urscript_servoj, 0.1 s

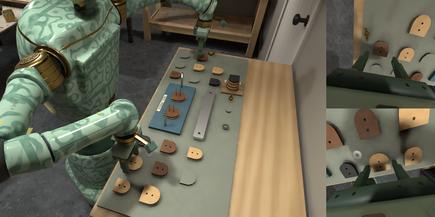R joints 118 72 -115 134 -122 95 -147, 380 -295 29, 0 0 -100, -1 -100 0, 63. L joints 95 72 -80 109 126 -114 75, 469 379 68, 1 0 -100, 0 -100 0, 65. Torso joints 241. Base. Camera 613 -673 686, -22 68 -70, 95 31 0
servoj([2.0640, 1.2500, -2.0073, 2.3339, -2.1258, 1.6605, -2.5617]) # right
rq_move(109) # right
servoj([1.6638, 1.2519, -1.4036, 1.9034, 2.2067, -1.9960, 1.3025]) # left
rq_move(105) # left
set_torso([0.241])
set_base([0.000, 0.000, 0.0000])

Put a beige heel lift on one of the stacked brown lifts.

servoj([2.0659, 1.2520, -2.0072, 2.3352, -2.1251, 1.6629, -2.5637]) # right
rq_move(149) # right
set_base([0.000, 0.000, -0.0001])
